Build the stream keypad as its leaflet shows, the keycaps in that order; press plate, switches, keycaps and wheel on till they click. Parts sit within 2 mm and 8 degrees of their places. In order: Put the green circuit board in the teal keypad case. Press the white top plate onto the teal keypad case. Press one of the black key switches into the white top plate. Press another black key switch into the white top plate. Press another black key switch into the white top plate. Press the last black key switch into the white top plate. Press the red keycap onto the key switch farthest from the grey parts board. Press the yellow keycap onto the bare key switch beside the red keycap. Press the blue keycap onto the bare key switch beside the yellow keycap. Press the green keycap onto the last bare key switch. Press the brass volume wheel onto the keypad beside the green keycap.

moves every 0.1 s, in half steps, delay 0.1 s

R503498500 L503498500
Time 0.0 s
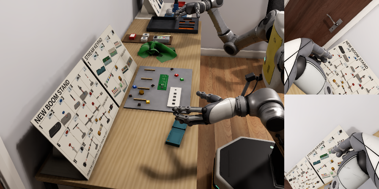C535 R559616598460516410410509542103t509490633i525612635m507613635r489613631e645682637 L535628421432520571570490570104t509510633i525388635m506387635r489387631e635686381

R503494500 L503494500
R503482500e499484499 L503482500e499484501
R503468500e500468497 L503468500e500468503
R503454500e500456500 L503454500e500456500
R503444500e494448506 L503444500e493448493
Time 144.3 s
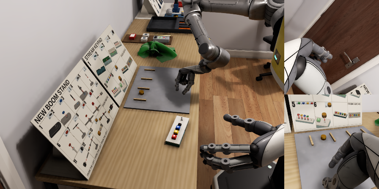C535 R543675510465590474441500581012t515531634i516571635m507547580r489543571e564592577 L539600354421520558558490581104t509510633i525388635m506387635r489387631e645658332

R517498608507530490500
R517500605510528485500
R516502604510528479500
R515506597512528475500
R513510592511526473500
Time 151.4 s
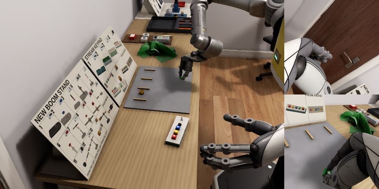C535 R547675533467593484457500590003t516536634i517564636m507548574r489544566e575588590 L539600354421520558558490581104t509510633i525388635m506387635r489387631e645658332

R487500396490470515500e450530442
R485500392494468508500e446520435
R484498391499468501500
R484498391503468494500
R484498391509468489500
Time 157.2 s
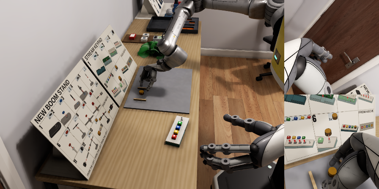C535 R498679523463590475445500583019t514526634i517576636m507547580r489543571e566591579 L539600354421520558558490581104t509510633i525388635m506387635r489387631e645658332

R493524515
R498512504
R501504501
R503502500500500500500
hold
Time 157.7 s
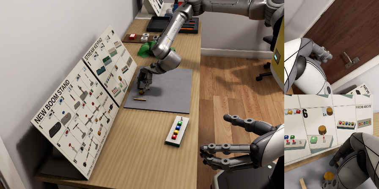C535 R495685528463590479450500587019t514526634i517576636m507547580r489543571e566594578 L539600354421520558558490581104t509510633i525388635m506387635r489387631e645658332

R501498501
hold
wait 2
R504506504
R504514507
R504520507
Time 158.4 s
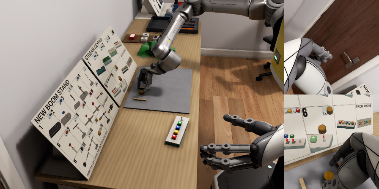C535 R495687529463590479450500587019t514526634i517576636m507547580r489543571e566595578 L539600354421520558558490581104t509510633i525388635m506387635r489387631e645658332

R504522504
R503518503
R501512501
hold
hold
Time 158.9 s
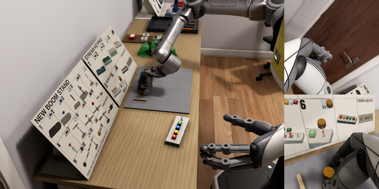C535 R496691529463590479450500587019t514526634i517576636m507547580r489543571e566598578 L539600354421520558558490581104t509510633i525388635m506387635r489387631e645658332

hold
hold
hold
R503498503
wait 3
R501498501t501504500i500496500
Rt501506500i500495500
Ri500495500
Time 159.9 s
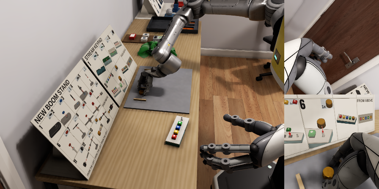C535 R496691529463590479450500587015t515529634i517573636m507547580r489543571e566598578 L539600354421520558558490581104t509510633i525388635m506387635r489387631e645658332

Rt501505500i500495500
Rt501504500i500495500
Rt501504500i500494500
Rt500502499i500496499
Rt501507498i501493498m500500498r500500498
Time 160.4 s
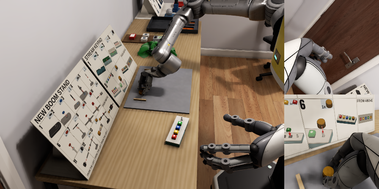C535 R496691529463590479450500587009t515532635i517569636m507547580r489543571e566598578 L539600354421520558558490581104t509510633i525388635m506387635r489387631e645658332

Rt501510497i501490497m500500496r500500497
Rt501511497i501491497r500500497
Rt501511497i501490497m500500497r500500497
Rt501511497m500500497r500500497
Rt501511497m500500497r500500497
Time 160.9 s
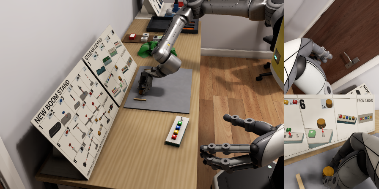C535 R496691529463590479450500587008t516533634i516568635m507548575r489543566e566598578 L539600354421520558558490581104t509510633i525388635m506387635r489387631e645658332

Rt501511497m500500497r500501497
Rt501510497m500500497r500501497
Rt501510497m500500497r500501497
R501496501t501510498m500500497
R501490501t500511498m500500497r500501498
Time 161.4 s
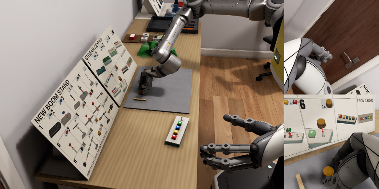C535 R496691529463590479450500587008t516533634i516568635m507548570r489545562e566598578 L539600354421520558558490581104t509510633i525388635m506387635r489387631e645658332

R501484501t500511497m500501497
R503478500t500511497r500502499
R503474500t500511497
R503474500t500510497
R501480501t500510497
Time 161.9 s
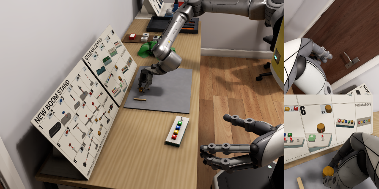C535 R496686529463590479450500587008t516533634i516568635m507549567r489547560e566595579 L539600354421520558558490581104t509510633i525388635m506387635r489387631e645658332

R501488501t500510497
Rt500511497
Rt500511497
Rt500511497
Rt500510497
R504494499t500510497e496492496
R509486495497500503500t500510497
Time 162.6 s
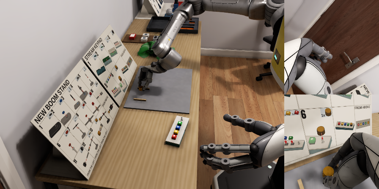C535 R496684529463590479450500587008t516533634i516568635m507549567r489547560e566594579 L539600354421520558558490581104t509510633i525388635m506387635r489387631e645658332

R517476483496498507500t500511497
R530470471493494513500t500511497
R545466454490492518500t500510497
R557468438487490521500t500510498
R565474424487490521500t499510497
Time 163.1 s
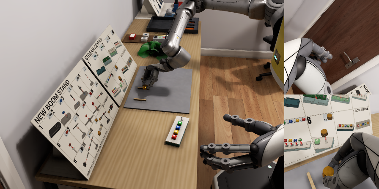C535 R504677519454583470445500584009t516533634i516568635m507549567r489547560e568592581 L539600354421520558558490581104t509510633i525388635m506387635r489387631e645658332

R571486415487490518500t499511497
R574496413491488511500t499511497
R574500410496488504500t499510497i502489497
R571500410501488499500t499510497
R571500410506488492500t499510497
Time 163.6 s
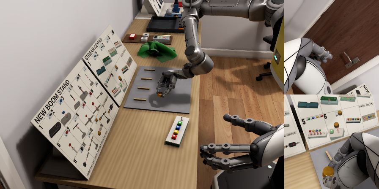C535 R520675498450577461438500579009t516533634i517568635m507549567r489547560e564598575 L539600354421520558558490581104t509510633i525388635m506387635r489387631e644658332

R569502410512488486500t499511497
R567506411516488482500t499511497e452500389
R560514421517490481500t499511497e450474379
R547520436516492482500t499510498e462468385
R532524458513494488500t499510498e478488425
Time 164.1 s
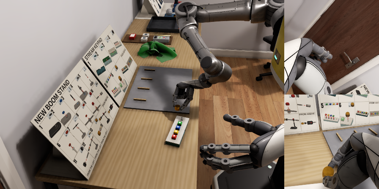C535 R537677475465587466431500572009t516533634i517567636m507549567r489547560e552600550 L539600354421520558557490581104t509510633i525388635m506387635r489387631e645658332

R517522481507496493500t499511497i501490497e492506463
R507516496t499511497
R503508503t499511497
Rt499510497
Rt499511497
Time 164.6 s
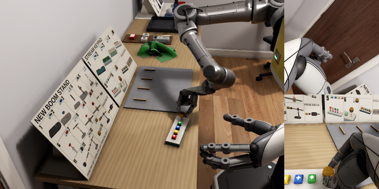C535 R540682472469590470429499570009t516533634i516567635m507549567r489547560e549600540 L539600354421520558558490581104t509510633i525388635m506387635r489387631e645658332

Rt499511497
Rt499511497
Rt499511497
R501502501t499511497
R500506503t499511497
R500510503t499511497
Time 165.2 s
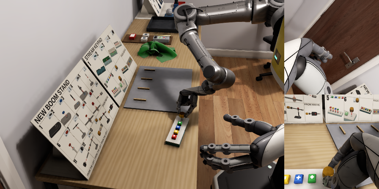C535 R540682471469590470429500570009t516533634i516567635m507549567r489547560e549600540 L539600354421520558558490581104t509510633i525388635m506387635r489387631e645658332

R501512501t499511497
R501512501t499511497
R501512501t499511497
R501510501t498511497
R503508500t498511497
